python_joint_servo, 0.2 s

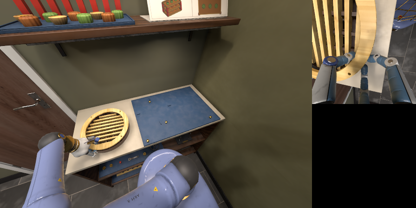R joints -107 66 -80 94 54 70 -129, 351 396 905, 21 -16 -97, -84 48 -26, 27, tips 0 -31 148, 14 8 143, -14 9 143. Torso joints 506. Base. Camera 15 125 1531, 65 -23 -73, -33 -94 0
arm.servo_j([-1.869, 1.154, -1.390, 1.645, 0.934, 1.227, -2.257])
arm.gripper.move(0.027)
arm.move_thumb(0.000, -0.031, 0.148)
arm.move_index(0.014, 0.008, 0.143)
arm.move_middle(-0.014, 0.009, 0.143)
torso.move(0.506)
base.move(0.000, 0.000, 0.000)

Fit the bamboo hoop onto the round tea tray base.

arm.servo_j([-1.860, 1.153, -1.380, 1.644, 0.939, 1.225, -2.263])
arm.gripper.move(0.012)
arm.move_thumb(0.000, 0.000, 0.132)
arm.move_index(0.013, -0.006, 0.140)
arm.move_middle(-0.012, -0.008, 0.138)
